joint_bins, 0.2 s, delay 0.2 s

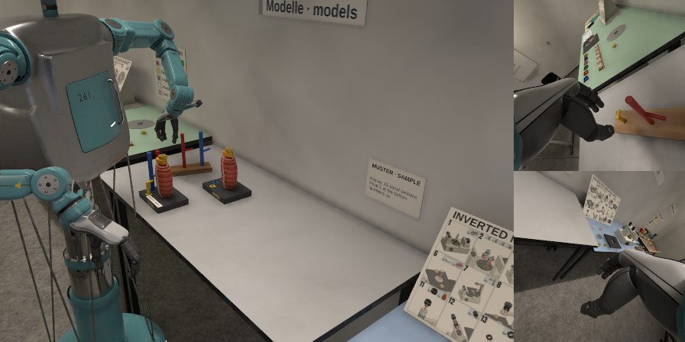R joints -17 58 -4 121 31 -53 36, 367 -370 176, 1 0 -100, 100 0 1, 65, tips 15 7 125, 21 87 126, 4 87 125. L joints 61 88 -110 126 -109 86 24, 114 443 162, 0 0 -100, 93 -37 0, 40, tips 15 -19 124, 21 -74 125, 4 -75 125. Torso joints 488. Base. Camera 851 -1048 750, -22 89 -41, 97 25 0

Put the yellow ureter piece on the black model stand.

128 128 128 128 128 128 128 174 128 128 128 128 128 128 128 128 128 120 120 123 117 122 115 129 107 128 128 128 128 128 128 128 128 128 128 128 128 128
